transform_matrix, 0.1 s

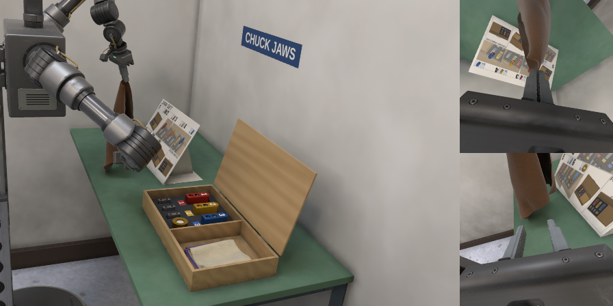R 369 -50 153, 8 92 -37, 100 -8 0, 40. L 405 141 427, 28 20 -94, -36 93 9, 2. Base. Camera -55 -1774 880, 43 83 -35, 90 -42 12
right matrix: 0.028 0.996 0.080 0.369 0.371 -0.085 0.925 -0.050 0.928 0.004 -0.372 0.153; gripper: 0.040
left matrix: -0.890 -0.358 0.283 0.405 -0.312 0.930 0.196 0.141 -0.333 0.086 -0.939 0.427; gripper: 0.002
base: 0.000 0.000 0.000

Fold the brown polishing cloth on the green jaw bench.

right matrix: 0.034 0.995 0.092 0.373 0.367 -0.098 0.925 -0.045 0.930 0.002 -0.368 0.156; gripper: 0.045
left matrix: -0.890 -0.357 0.283 0.405 -0.311 0.930 0.195 0.141 -0.333 0.086 -0.939 0.427; gripper: 0.000
